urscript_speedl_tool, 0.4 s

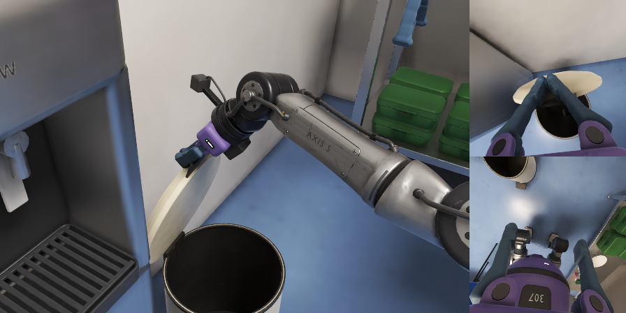R 307 254 726, 0 100 0, 51 0 86, 100. L -68 455 613, -60 75 29, 44 0 90, 0. Camera 1050, 2 59 81, 100 -3 0

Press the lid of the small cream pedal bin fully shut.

speedl(in_tool([0.000, 0.000, 0.000, 0.00, 0.00, 0.00]), a=5) # right
rq_move(0) # right
speedl(in_tool([-0.151, 0.000, -0.041, 0.00, -0.19, -0.01]), a=5) # left
rq_move(255) # left
